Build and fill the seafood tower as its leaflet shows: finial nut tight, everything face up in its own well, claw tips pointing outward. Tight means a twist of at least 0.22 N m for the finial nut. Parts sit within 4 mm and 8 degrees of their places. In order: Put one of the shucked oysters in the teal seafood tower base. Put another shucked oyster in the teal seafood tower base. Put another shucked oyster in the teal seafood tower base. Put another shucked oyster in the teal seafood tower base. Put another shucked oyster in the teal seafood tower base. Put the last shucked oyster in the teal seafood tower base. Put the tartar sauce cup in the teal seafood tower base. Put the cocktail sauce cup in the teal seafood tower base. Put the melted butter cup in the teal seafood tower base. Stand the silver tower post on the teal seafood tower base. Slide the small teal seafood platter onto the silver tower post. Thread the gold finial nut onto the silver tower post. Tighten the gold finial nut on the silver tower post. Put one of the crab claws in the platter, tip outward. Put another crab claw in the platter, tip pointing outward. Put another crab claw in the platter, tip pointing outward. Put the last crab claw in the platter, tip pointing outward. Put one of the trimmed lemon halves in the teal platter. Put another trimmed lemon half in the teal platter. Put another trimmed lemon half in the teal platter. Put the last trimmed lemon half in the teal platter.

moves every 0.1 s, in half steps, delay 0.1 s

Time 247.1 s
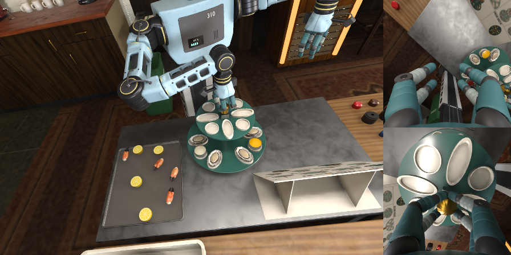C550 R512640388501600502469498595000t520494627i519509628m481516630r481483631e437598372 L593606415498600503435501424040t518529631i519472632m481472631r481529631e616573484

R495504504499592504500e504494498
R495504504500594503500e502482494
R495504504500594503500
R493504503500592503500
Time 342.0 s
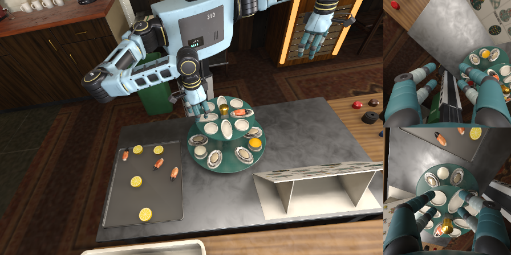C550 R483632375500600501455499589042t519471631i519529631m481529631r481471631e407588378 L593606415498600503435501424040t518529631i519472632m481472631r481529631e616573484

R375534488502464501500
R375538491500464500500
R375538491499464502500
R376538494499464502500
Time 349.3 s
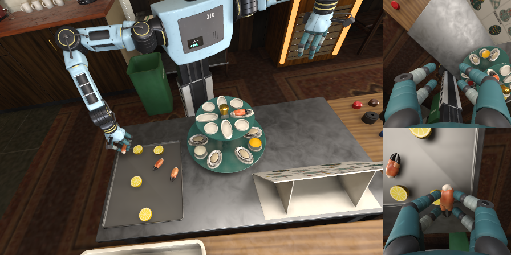C550 R390679377498600500400498501020t519482631i519518631m481518630r481481630e371573431 L593606415498600503435501424040t518529631i519472632m481472631r481529631e616573484

R598440477
R595440478
R594438479
R596438480
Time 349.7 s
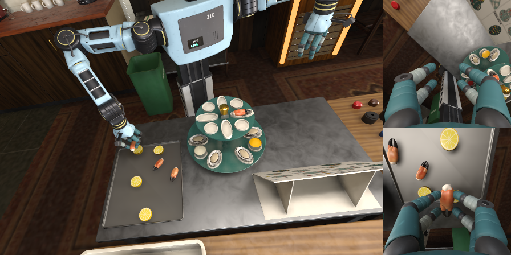C550 R406668373498600500400498501020t519482631i519518631m481518630r481481630e372573428 L593606415498600503435501424040t518529631i519472632m481472631r481529631e616573484

R597436482
R597436489
R597434499
R597434509
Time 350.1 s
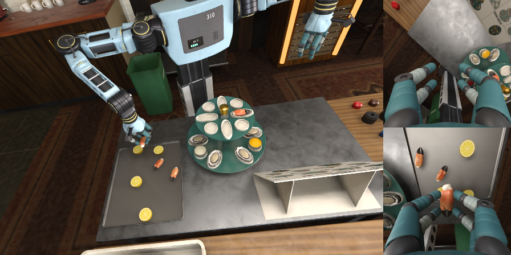C550 R422658370498600500400498501020t519482631i519518631m481518630r481481630e373576422 L593606415498600503435501424040t518529631i519472632m481472631r481529631e616573484

R597432516
R596432520
R596432520
R597434523
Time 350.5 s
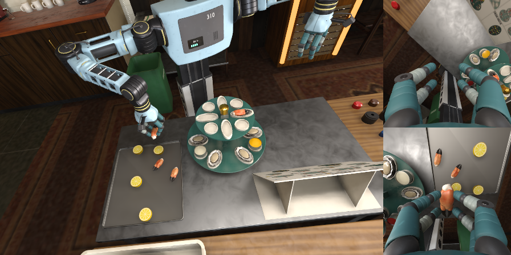C550 R439646372498600499400498501020t519482631i519518631m481518630r481482630e375579413 L593606415498600503435501424040t518529631i519472632m481472631r481529631e616573484

R597436523
R599440527e557516411
R600450533
R601462541
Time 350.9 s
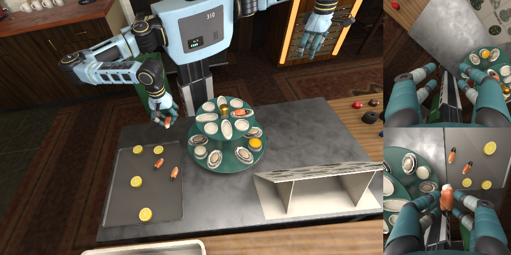C550 R455636376498600499400498501020t519482631i519518631m481518630r481482630e382583400 L593606415498600503435501424040t518529631i519472632m481472631r481529631e616573484

R603480552e585510413
R603490560500498500500
R603494562
R601496561
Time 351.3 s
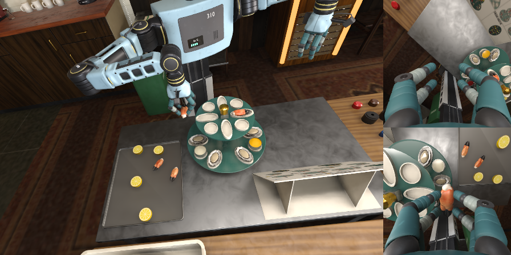C550 R473632384498600499400498500020t519482631i519518631m481518630r481482630e396585385 L593606415498600503435501424040t518529631i519472632m481472631r481529631e616573484

R603498560
R603500560
R600502560501498498500
R600504560e624502472
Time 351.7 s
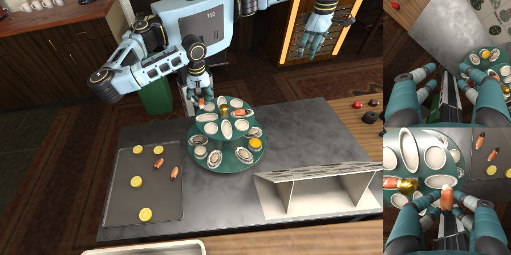C550 R490632394497600499400497500020t519482631i519518631m481518630r481482630e417587374 L593606415498600503435501424040t518529631i519472632m481472631r481529631e616573484

R600508560
R589520555
R568540542
R542556528
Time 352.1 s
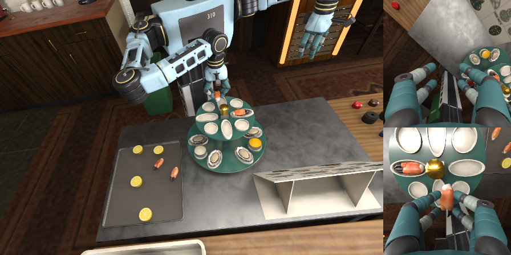C550 R506634403497600499400497499020t519482631i519518631m481518630r481482630e438588370 L593606415498600503435501424040t518529631i519472632m481472631r481529631e616573484

R518560513
R504552505
R497538500
R497522500
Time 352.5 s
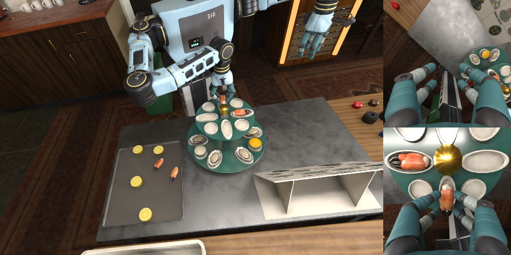C550 R510643405497600500400497499020t519482631i519518631m481518630r481482630e444592371 L593606415498600503435501424040t518529631i519472632m481472631r481529631e616573484

hold
hold
hold
hold
hold
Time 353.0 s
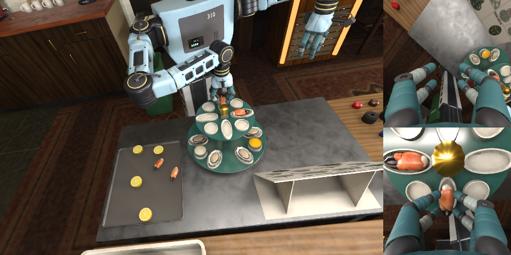C550 R510645405498600500400498499020t519482631i519518631m481518630r481482630e444594371 L593606415498600503435501424040t518529631i519472632m481472631r481529631e616573484

hold
R496500502
R494500501
hold
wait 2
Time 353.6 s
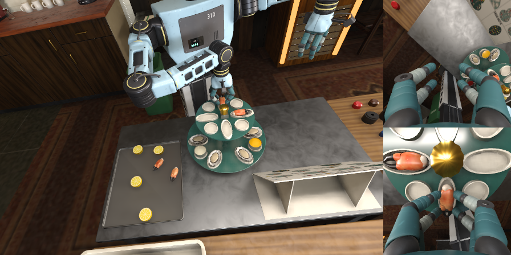C550 R510646405498600500400498499020t519482631i519518631m481518630r481482630e443594371 L593606415498600503435501424040t518529631i519472632m481472631r481529631e616573484

R496504499
R496508499500498500500
R496512499
R497512500
hold
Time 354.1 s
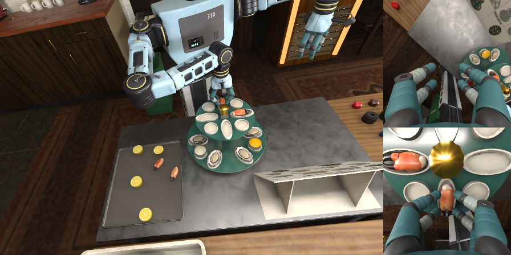C550 R510647405498600500400498498020t519482631i519518631m481518630r481482630e443594371 L593606415498600503435501424040t518529631i519472632m481472631r481529631e616573484

R496506502t500507497i500488496m500489496r500511496
Rt500502499i500496499m500496499r500504499
Rt500499500i500501500m500501500r500499500
Rt500497500i500503500m500503500r500497500
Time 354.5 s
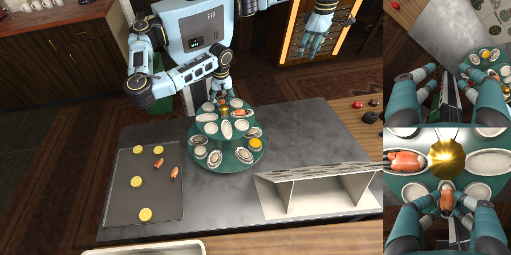C550 R510648405498600500400498498020t519482630i519518631m481518631r481481630e443595371 L593606415498600503435501424040t518529631i519472632m481472631r481529631e616573484

Rt500495500i500505500m500505500r500495500
Rt500490500i500510500m500510500r500490500
Rr500492500
Ri500506500m500506500
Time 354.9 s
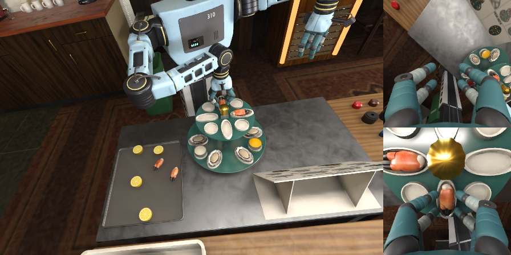C550 R510648405498600500400498498031t519476631i519523631m481523631r481476631e443595371 L593606415498600503435501424040t518529631i519472632m481472631r481529631e616573484

hold
hold
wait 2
R498486499
R498472499
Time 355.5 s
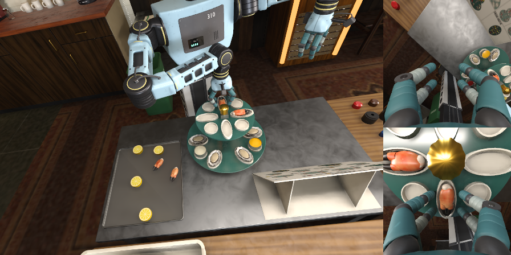C550 R510648405498600500400498498042t519471631i519529631m481529631r481471631e443595371 L593606415498600503435501424040t518529631i519472632m481472631r481529631e616573484

R497450500
R496434499
R480418490500502500500
R460414473500504500500
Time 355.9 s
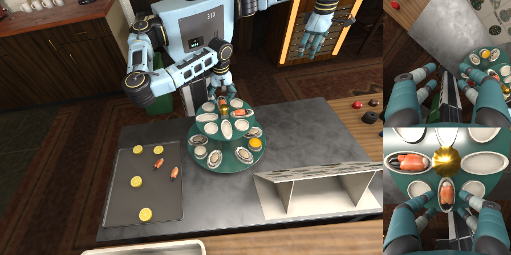C550 R510641405498600500400498498042t519471631i519529631m481529631r481471631e443592371 L593606415498600503435501424040t518529631i519472632m481472631r481529631e616573484

R435434453500506500500
R416464439500508500500
R403488430500510500500
R398500429500510500500
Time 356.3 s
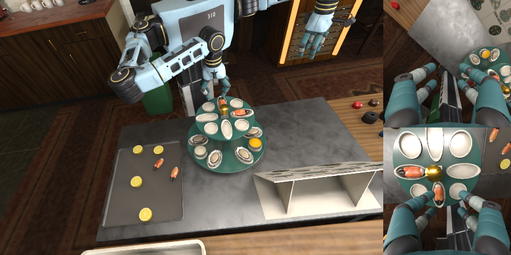C550 R501630398499600500400499501042t519471631i519529631m481529631r481471631e432587370 L593606415498600502435501424040t518529631i519472632m481472631r481529631e616573484

R396504429499510502500
R396508429499510502500
R400518427500510503500
R404530425500510503500m500501500
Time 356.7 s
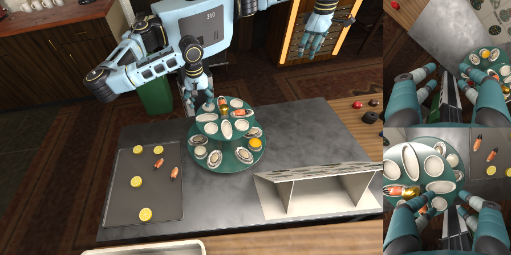C550 R485630386499600500400499507042t519471631i519529631m481529631r481471631e411587376 L593606415498600503435501424040t518529631i519472632m481472631r481529631e616573484

R414548428499512502500
R423566432499512502500i500501500
R434578435499514502500
R441586435499514502500m500501500r500499500
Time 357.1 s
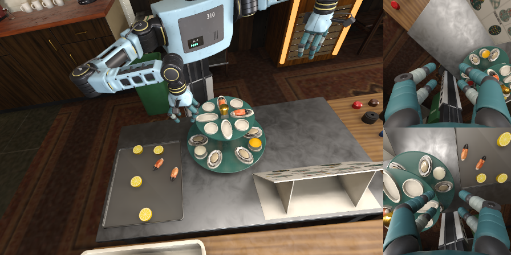C550 R470637374499600501401499514043t519471631i519529631m481529631r481471631e396587385 L593606415498600502435501424040t518529631i519472632m481472631r481529631e616573484

R443588436497514500500
R443592439497512500500t500499500
R443594442497512500500
R442596443497512500500i500501500m500501500r500499500
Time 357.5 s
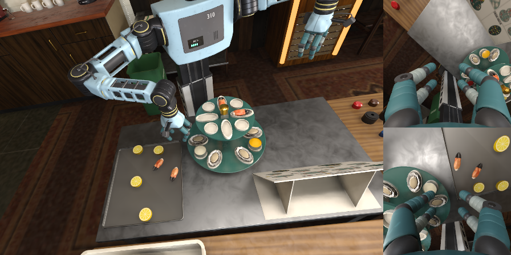C550 R461652363499600501402498521043t519470631i519530631m481530631r481470631e391589390 L593606415498600503435501424040t518529631i519472632m481472631r481529631e616573484

R443596442497514500500
R445596443497512500500
R454598452497510500500
R463598463497508500500e515520489
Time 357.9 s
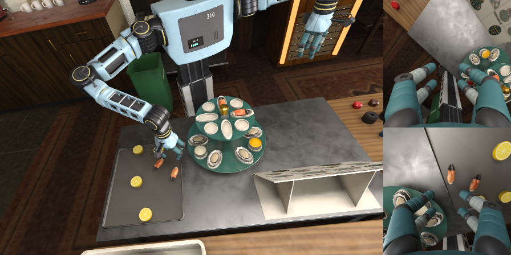C550 R452668353498600501404498528045t519470631i519531631m481531631r481470631e390592391 L593606415498600502435501424040t518529631i519472632m481472631r481529631e616573484

R478590479
R491578491
R498560499
R500544503
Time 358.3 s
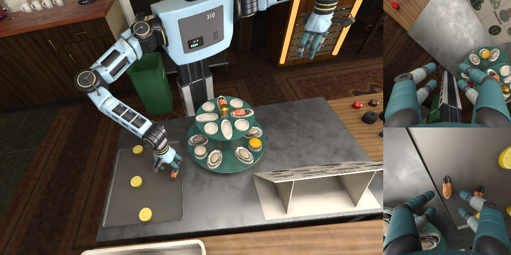C550 R447683348498600501405498532045t519470631i519531631m481531631r481469631e393596390 L593606415498600503435501424040t518529631i519472632m481472631r481529631e616573484

R500524503
hold
hold
hold
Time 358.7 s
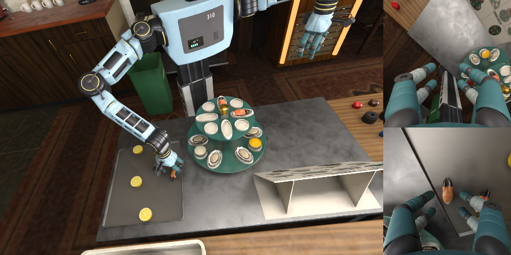C550 R447689348498600500405498532045t519470631i519531631m481531631r481469631e395598389 L593606415498600503435501424040t518529631i519472632m481472631r481529631e616573484

hold
R499500502
R499502502
R499508502
R499518504
R498532506
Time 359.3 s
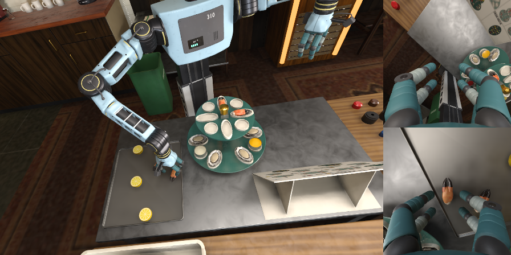C550 R447689348498600500405498532045t519470631i519531631m481531631r481469631e395598389 L593606415498600503435501424040t518529631i519472632m481472631r481529631e616573484

R499542509
R500544507
R499540504
R499532502
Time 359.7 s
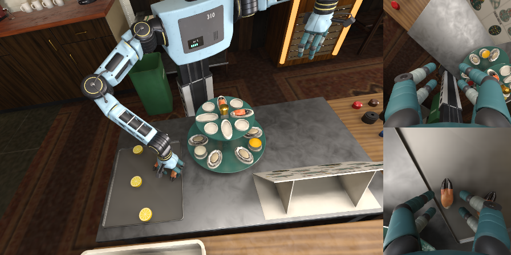C550 R447696349498600500405498532045t519470631i519531631m481531631r481469631e396601388 L593606415498600503435501424040t518529631i519472632m481472631r481529631e616573484

R499524502
hold
hold
hold
